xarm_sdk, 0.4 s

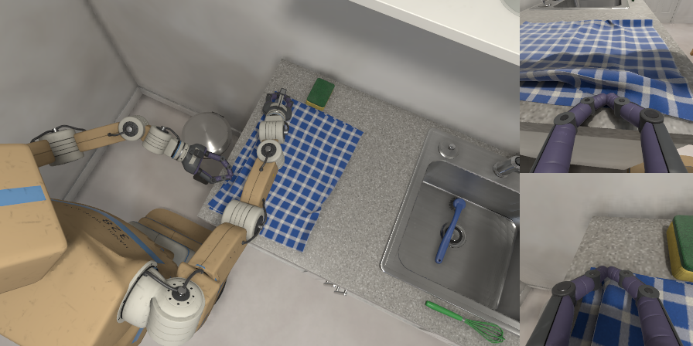R 705 -211 925, 80 21 -56, 17 -98 -12, 0, tips 0 -5 147, 0 6 147. L 383 -178 922, 9 -89 -45, -99 -10 1, 0, tips 0 6 146, 0 -5 147. Camera 142 -389 1956, 27 12 -96, 43 -90 1
right.set_servo_cartesian([705.2, -211.0, 924.8, -168.3, -55.3, 0.5])
right.set_gripper_position(0)
right.move_thumb(0.0, -4.8, 146.7)
right.move_index(0.0, 6.3, 147.4)
left.set_servo_cartesian([383.3, -177.6, 922.3, 179.2, -63.2, -83.3])
left.set_gripper_position(0)
left.move_thumb(0.0, 6.2, 145.9)
left.move_index(0.0, -5.0, 146.8)

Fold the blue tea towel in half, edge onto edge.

right.set_servo_cartesian([714.1, -211.0, 923.5, -168.3, -55.3, 0.5])
right.move_thumb(0.0, 5.8, 141.2)
right.move_index(0.0, -9.8, 140.0)
left.set_servo_cartesian([382.7, -176.9, 920.8, 179.3, -62.9, -83.4])
left.move_thumb(0.0, -2.6, 141.5)
left.move_index(0.0, 9.0, 139.9)
